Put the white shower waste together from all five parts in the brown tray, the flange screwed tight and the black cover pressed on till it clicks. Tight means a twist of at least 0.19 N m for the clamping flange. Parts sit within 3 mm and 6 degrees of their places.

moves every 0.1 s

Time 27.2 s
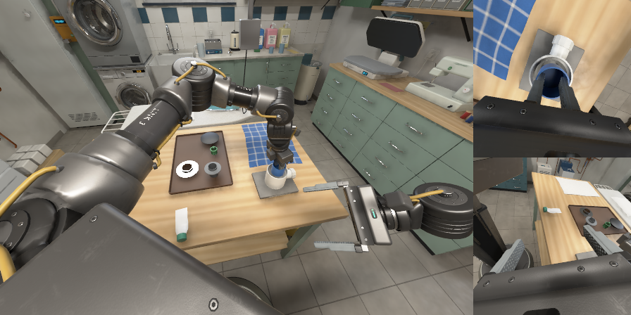C546 R545591287412545515494458591110e642589237 L546628355519598507536500407028e475540351

L499540500
L500535499
L500525499
L500516500
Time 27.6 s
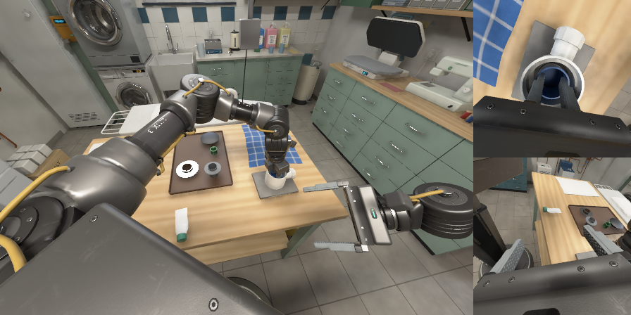C546 R545591287412545515494458591110e642589237 L546640354519598507536500407028e476549351

L500509500
L500506500
L500503500
hold
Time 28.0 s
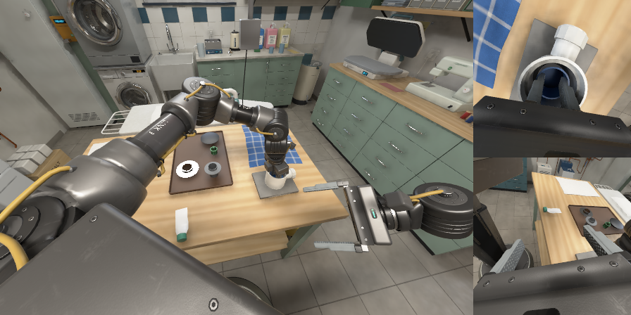C546 R545591287412545515494458591110e643589237 L547642355519598507536500407028e477551351

hold
hold
L499501500500500500490
hold
hold
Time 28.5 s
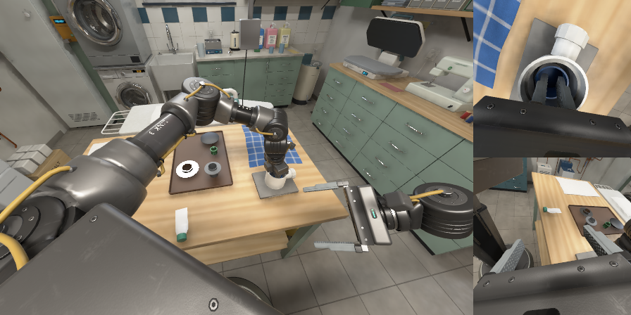C546 R545591287412545515494458591110e642589237 L546643355519598507536500407018e477551351

hold
L500493500
L500481500
L500466500
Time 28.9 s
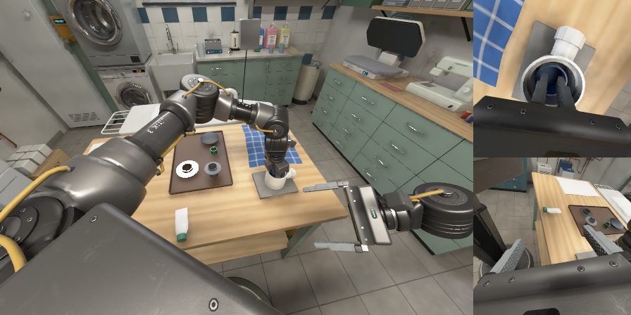C546 R545591287412545515494458591110e642589237 L546638355519598507536500407018e476550351

L498454500500499499504e492467500
L487455502501498497512
L469466505502497495500
L452482508502496494518
